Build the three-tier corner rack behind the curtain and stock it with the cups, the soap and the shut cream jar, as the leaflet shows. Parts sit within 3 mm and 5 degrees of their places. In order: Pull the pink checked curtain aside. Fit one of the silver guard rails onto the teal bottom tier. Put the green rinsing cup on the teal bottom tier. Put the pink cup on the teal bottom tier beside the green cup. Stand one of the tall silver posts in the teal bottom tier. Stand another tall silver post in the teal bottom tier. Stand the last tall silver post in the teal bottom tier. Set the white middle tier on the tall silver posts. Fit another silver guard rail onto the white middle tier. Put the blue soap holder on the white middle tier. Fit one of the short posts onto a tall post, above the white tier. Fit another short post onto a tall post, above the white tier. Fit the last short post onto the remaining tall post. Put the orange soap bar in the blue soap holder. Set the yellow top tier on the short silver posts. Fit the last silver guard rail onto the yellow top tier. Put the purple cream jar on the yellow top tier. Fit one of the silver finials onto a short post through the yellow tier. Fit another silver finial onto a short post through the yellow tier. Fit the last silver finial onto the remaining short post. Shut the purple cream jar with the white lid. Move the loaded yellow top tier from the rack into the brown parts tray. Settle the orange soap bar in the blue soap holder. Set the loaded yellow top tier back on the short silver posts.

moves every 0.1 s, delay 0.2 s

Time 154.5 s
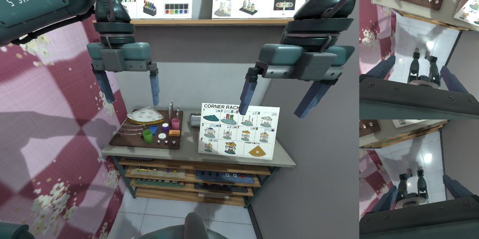C536 R548534306500600499600500493110e610501271 L467534318500600501600500494110e402504291 E504536

hold
hold
hold
hold
B501500500
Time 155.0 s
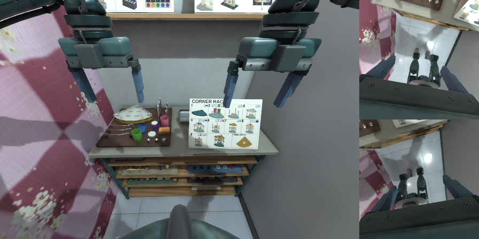C536 R543533309500600499600500500110e607501278 L461533316500600501600500500110e398503285 E500537

B509498500
B521496501
B533494502
B544492502
B553491502
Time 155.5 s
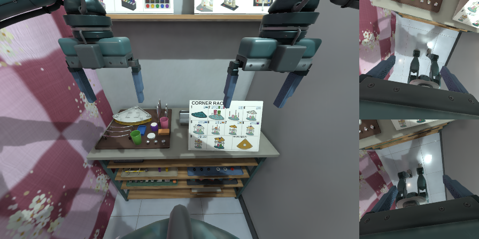C536 R543533309500600500600500500110e607501277 L461533316500600501600500500110e398503284 E500537

B560490503
B564489503
B565488503
B563489503
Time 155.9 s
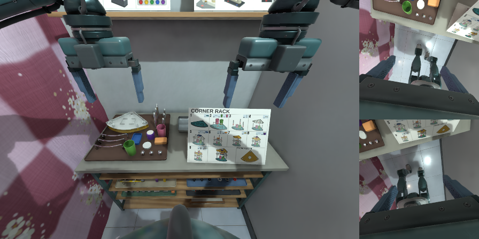C536 R543533309500600500600500500110e606501275 L461533316500600501600500500110e397503282 E500537

B560490503
B554491502
B546492502
B535493501
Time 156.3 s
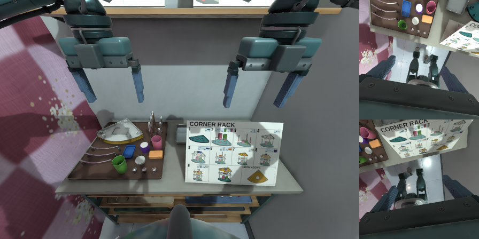C537 R543533309500600499600500500110e606501275 L461533316500600501600500500110e398503282 E500537

B524495501
B512498501
hold
hold
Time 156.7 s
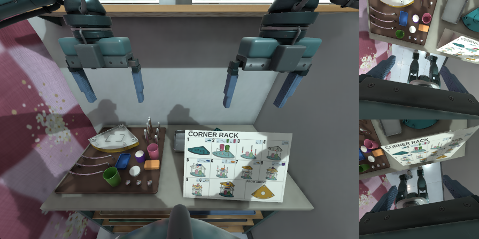C537 R543534309500600499600500500110e607501277 L461533316499600500600501500110e398503284 E500537

hold
hold
hold
hold
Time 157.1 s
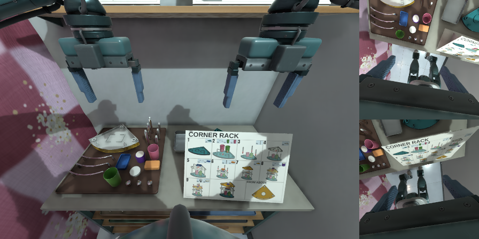C536 R543533309500600499600500500110e607501279 L461533316500600501600500500110e398503285 E500537

hold
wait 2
E499509
E499525
E500537
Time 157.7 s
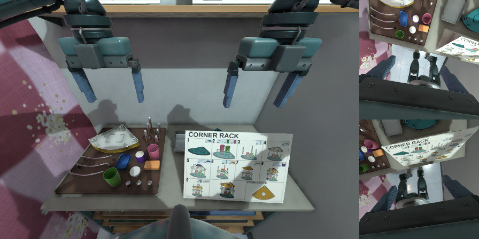C536 R543533309500600499600500500110e607501278 L461533316500600501600500500110e398503285 E500537

E500534
hold
hold
hold
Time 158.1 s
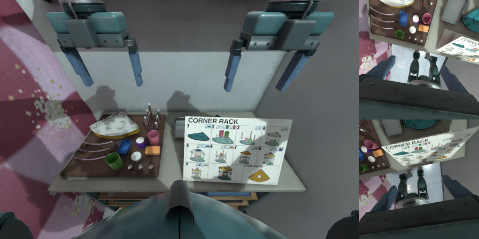C543 R543531311500600499600500500110e607498280 L461531318500600501600500500110e398501286 E500544

hold
hold
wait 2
B495500500
B485500500
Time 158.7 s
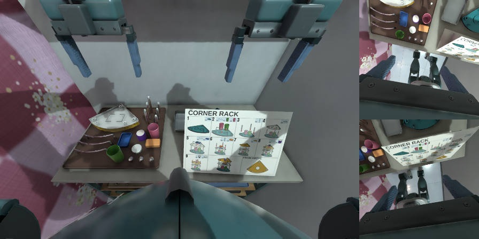C545 R543530311500600499600500500110e607497281 L461530318500600501600500500110e398500287 E500546

B471500500
B458500501
B447500501
B441500501
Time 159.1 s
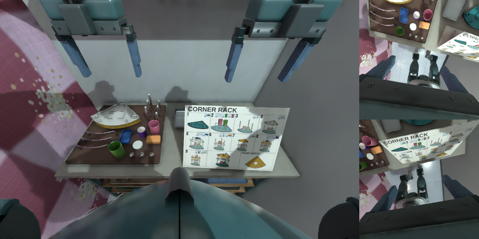C545 R543530311500600499600500500110e607497282 L461530318500600500600500500110e398500288 E500546

B437500500
B437500500
B441500501
B448499501
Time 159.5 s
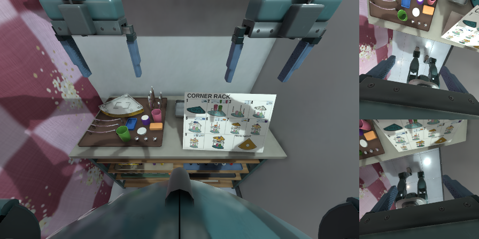C545 R543530311500600499600500500110e607497284 L461530318500600501600500500110e398500290 E500546

B457499500
B469500500
B483500500
hold
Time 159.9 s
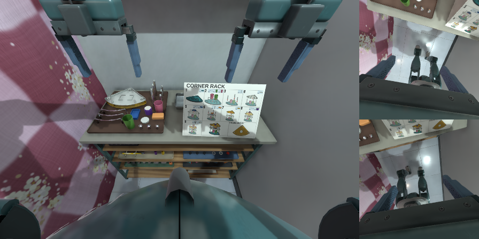C545 R543530311500600500600500500110e607497283 L461530318500600501600500500110e398500289 E500546

hold
hold
hold
hold
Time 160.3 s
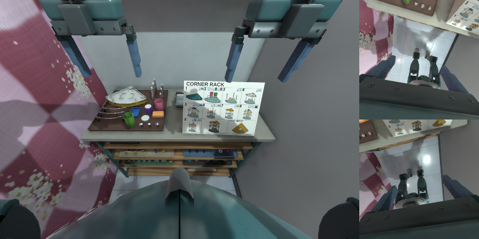C545 R543530311500600499600500500110e607497280 L461530318500600501600500501110e398500286 E500546

hold
hold
R501506506503500500500
R503513512507500500500
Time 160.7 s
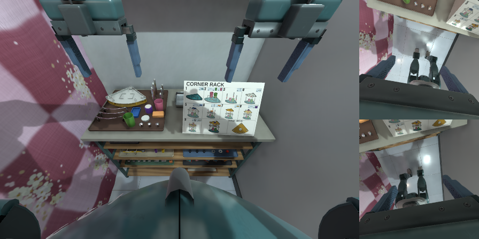C545 R543530311500600499600500500110e607497281 L461530318500600501600500500110e398500287 E500546

R504522519511500500500
R503528523515500500500
R502530526516500500500
R502529527516500500500
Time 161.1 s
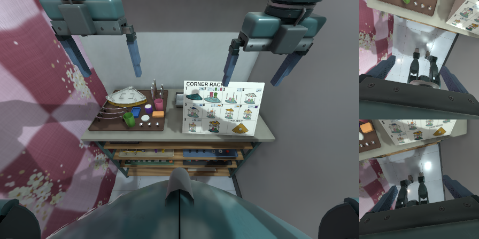C545 R544537317500599511600500500110e609500281 L461530318500600501600500500110e398500287 E500546

R504529528517500501500e509512497
R506529529517500501500
R506530529516501500500
R505531528516501500500
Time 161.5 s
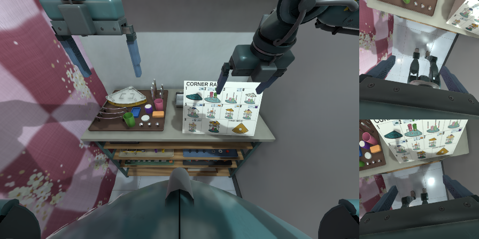C545 R545550329500594535600500500110e613506280 L461530318500600501600500500110e398500287 E500546

R505530528517500500500
R506528527516500500500
R505527528514500500500
R503527530512500500500
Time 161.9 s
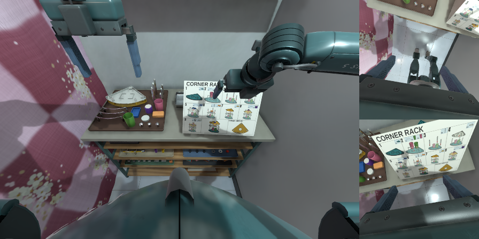C545 R548563341500583556600500499110e616513281 L461530318500600501600500500110e398500287 E500546

R501527533508500500500
R499528535
R500528537e486510517
R501527536e486509516
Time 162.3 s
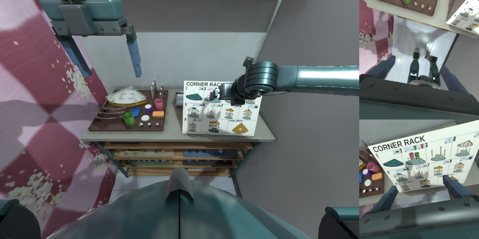C545 R549574354500574567600500500110e615520284 L461530318500600501600500500110e398500287 E500546

R501521530
R501514520
R501507510
R500501504
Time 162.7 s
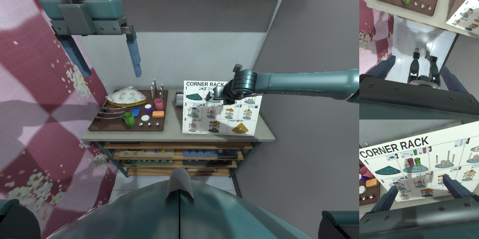C545 R549584368500574567600500499110e609525291 L461530318500600501600500500110e398500287 E500546

hold
hold
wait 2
R498508496
R496516492
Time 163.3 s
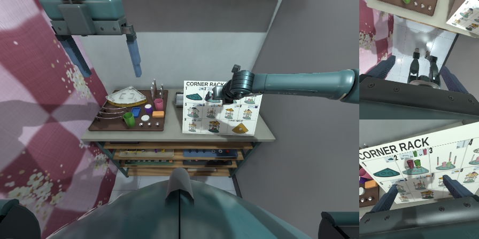C545 R549585369500574567600500499110e608525292 L461530318500600501600500500110e398500287 E500546

R494526487
R492531484
R492534482500500501500
R492533481
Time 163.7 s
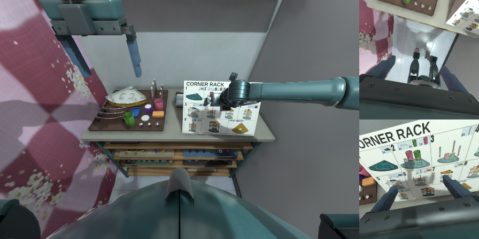C545 R547593365500574567600500499110e608528293 L461530318500600501600500500110e398500287 E500546

R492532482
R491530484
R493525487500501500500
R495519489e494508504
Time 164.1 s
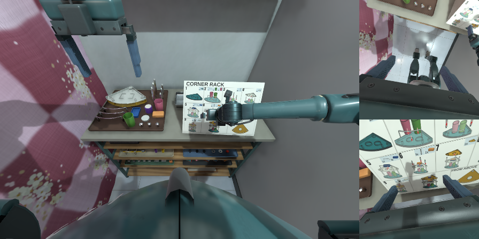C545 R544607358500574567600501499110e607536294 L461530318500600501600500500110e398500287 E500546

R498510494e497503502
R499503498
hold
hold
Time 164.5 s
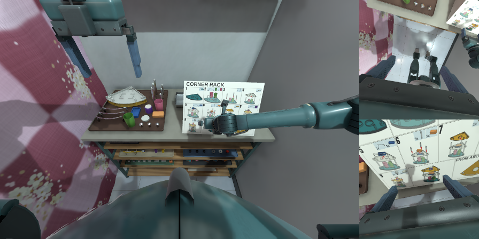C545 R542614354500574567600501498110e605541295 L461530318500600501600500500110e398500287 E500546

R501504492498499501500
R502509483496499502500
R503516472493499504500
R503521464491499506500
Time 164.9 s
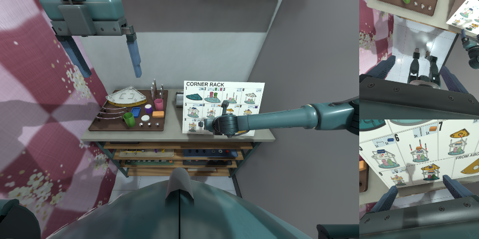C545 R542615352499575566600502499110e606541295 L461530318500600501600500500110e398500287 E500546

R502523461491499506500
R501523461491498506500
R500523462490498506500
R501523462490499506500
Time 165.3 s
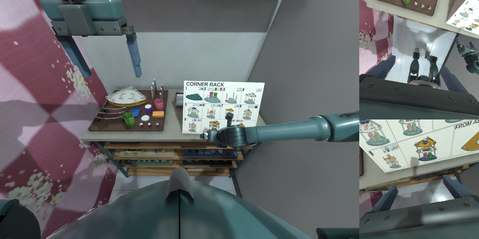C545 R543623337492582556600510500110e611544290 L461530318500600501600500500110e398500287 E500546

R502523462490499506500e511506487
R504523462491498506500e511505486
R505522461491498506500
R504521460490499506500e512511481
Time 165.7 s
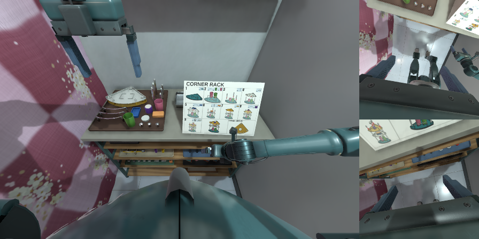C545 R543633321483588544598519500110e616548284 L461530318500600501600500500110e398500287 E500546

R502517467492499504500e510512482
R501512477494499503500e506509487
R500506488
hold
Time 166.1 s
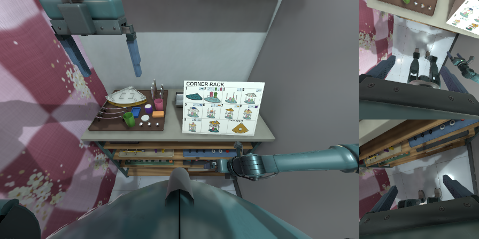C545 R545641306476591532597526499110e620552276 L461530318500600501600500500110e398500287 E500546

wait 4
R500500501
hold
hold
hold
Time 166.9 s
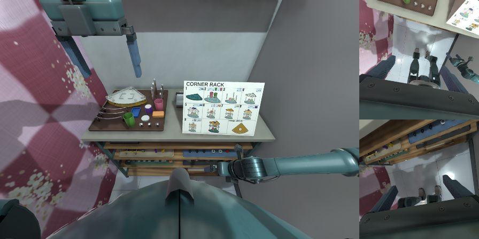C545 R545642304475592531596527499110e621553275 L461530318500600501600500500110e398500287 E500546

R500501501
R500502502500501501500
R499505505499503502500
R498509509499505502500
R497513512498508503500e495513501
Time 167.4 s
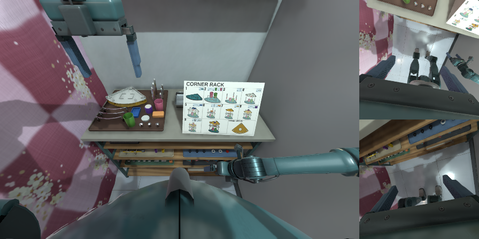C545 R545643305474592531596528498110e621553275 L461530318500600501600500500110e398500287 E500546

R496517515497510505500e494518499
R495521517497513506500e493521499
R495524519497515507500e491524500
R496528520496518508500e490526497
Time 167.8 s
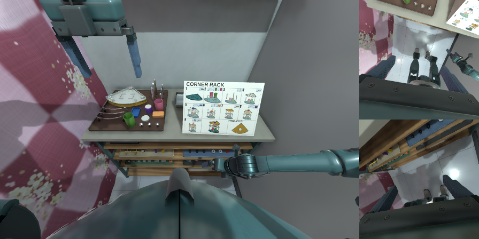C545 R543649311473591531593533485110e619558275 L461530318500600501600500500110e398500287 E500546

R497531520494521510500e488529494
R499535519493523511500e487532491
R502539516493526511500e486534487
R507543512492529511500e484535483
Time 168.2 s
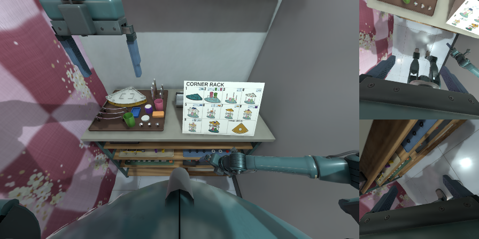C545 R541661319470590532580542458110e615569275 L461530318500600501600500500110e398500287 E500546

R512547505491531511500e484535478
R519551497490533510500e483536474
R526555487489536510500e483534469
R533558475488537509500e483531466
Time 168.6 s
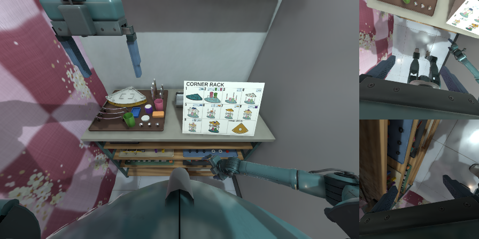C545 R544680323470589533547544424110e608583268 L461530318500600501600500500110e398500287 E500546

R538560462487537507500e482528463
R542559449487537505500e482525460
R545557436486537503500e483521458
R546552425486536501500e484517459
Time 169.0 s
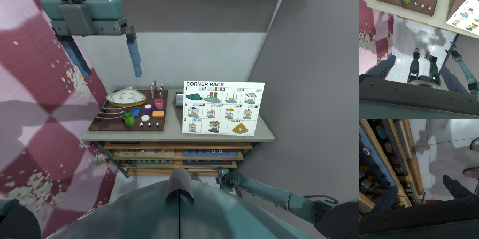C545 R558704311477592531495531405110e600596255 L461530318500600501600500500110e398500287 E500546

R545546417487534499500e485513460
R542538412487532497500e485510461
R538530410488529496500e486507464
R533522414489525496500e488504469
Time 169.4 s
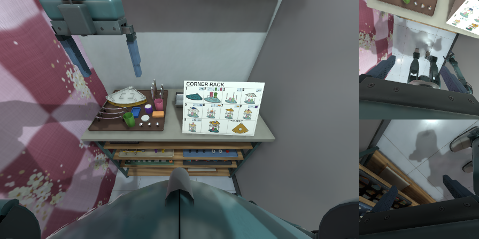C545 R577725279489597521447512416110e594604238 L461530318500600501600500500110e398500287 E500546

R527515421490521496500e489502473
R522509432492517496500
R516505445494513496500
R511503462495509497500
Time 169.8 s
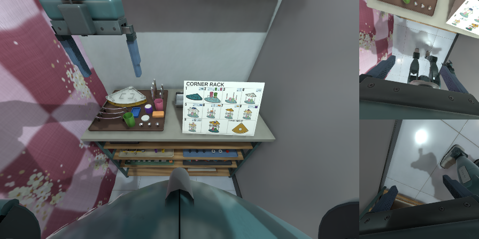C545 R590734244500600507421504439110e589606224 L461530318500600501600500500110e398500287 E500546

R506502479497505499500
R503501493
hold
hold
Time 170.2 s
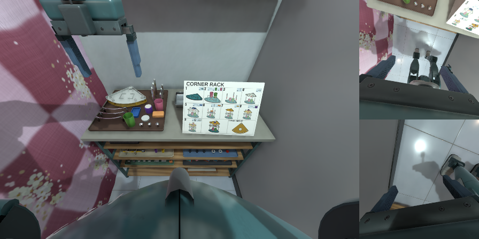C545 R594735229503600501415503448110e587606219 L461530318500600501600500500110e398500287 E500546

hold
B501500497
B503499488
B505499476
B507498464
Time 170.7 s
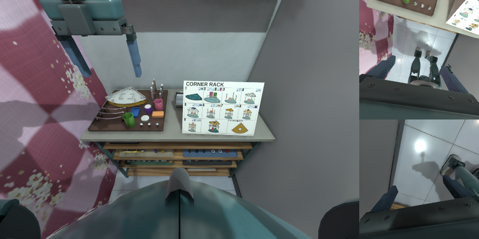C545 R594735230503600501415504448110e587606220 L461530318500600501600500500110e398500286 E500546

B510498453
B512497444
B513497436
B514496429
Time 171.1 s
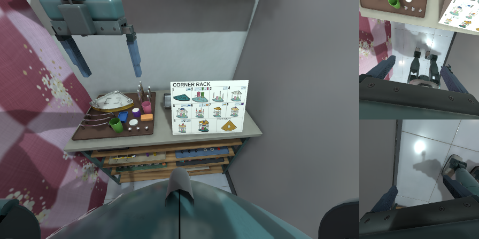C545 R594735230503600501415503448110e587606221 L461530318500600501600500500110e397500284 E500546

B515495424
B516495421
B516495420
B516496421
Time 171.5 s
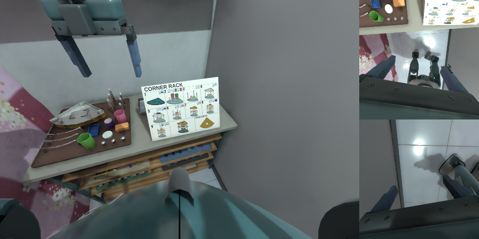C545 R594735230503600501415503448110e587606221 L461530318500600501600500500110e396500283 E500546

B515496425
B514496430
B512496436
B511497444
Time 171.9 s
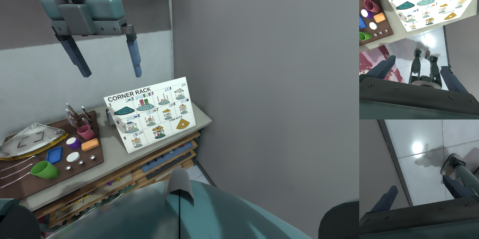C545 R594735230503600501415503448110e587606221 L461530318500600501600500500110e396500283 E500546

B509498454
B507498464
B505499476
B503500488
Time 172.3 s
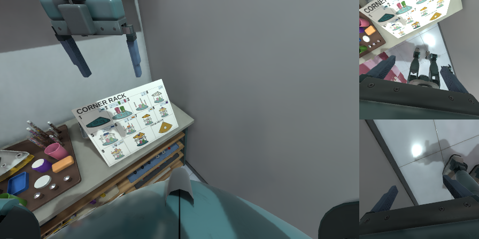C545 R594735230503600501415503448110e587606220 L461530318499600501600501500110e397500285 E500546

B506501497
B515504501
B530508501
B543511500
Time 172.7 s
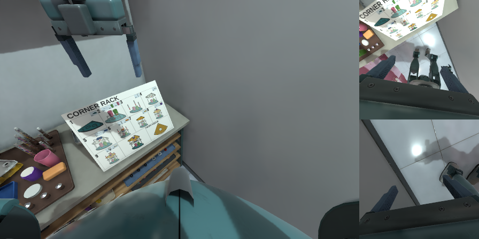C545 R594735230503600502415504448110e587606219 L461530318499600501600500500110e398500287 E500546

B553514499
B558515499
B559515500
B556514500
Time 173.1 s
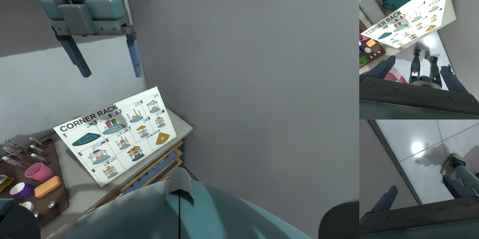C545 R594735230503600501415503448110e587606217 L461530318500600501600500501110e399500284 E500546

B550513500
B540511500
B527507500
B512503500
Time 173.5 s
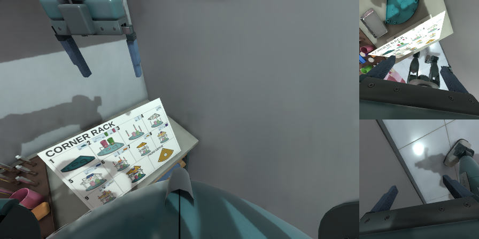C545 R594735229503600501415503448110e587606217 L461530318500600501600500501110e399500284 E500546

hold
hold
hold
hold
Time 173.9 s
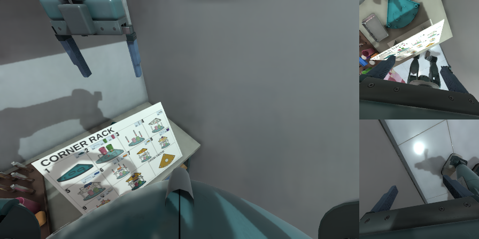C545 R594735230503600501415503448110e586606220 L461530318500600501600500500110e398500287 E500546

hold
hold
E501500
E513500
E539500
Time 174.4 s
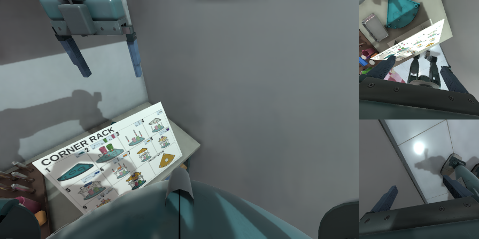C545 R594735230503600501415503448110e587606220 L461530318500600501600500500110e398500287 E500546

E574500
E606500
E627500
E634500
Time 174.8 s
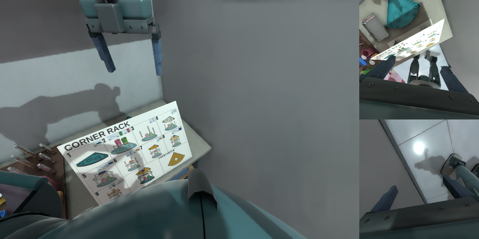C545 R593735212503600501407503464110e583606204 L478530324500600501598500482110e410500305 E511546

E625500
E601500
E566500
hold
